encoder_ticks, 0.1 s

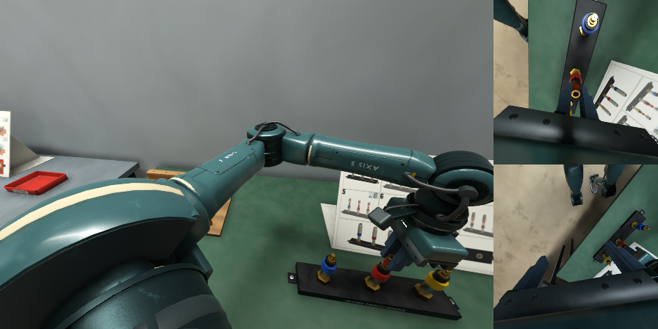R joints 114 48 -67 119 -53 115 -98, 300 -185 341, 0 0 -100, 0 100 0, 110. L joints 91 19 -85 96 -89 95 -152, 438 24 140, 1 0 -100, 75 66 1, 16. Torso joints 378. Base. Head 50 32. Camera 87 69 488, 55 65 -53, 77 -64 0
3348,2594,1280,3396,1442,3357,937,110,3083,2262,1081,3136,1035,3132,324,16,378,0,0,2048,2616,2411

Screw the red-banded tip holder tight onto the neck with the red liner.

3348,2594,1281,3396,1443,3357,937,110,3082,2263,1082,3138,1033,3131,191,30,378,0,0,2048,2615,2411
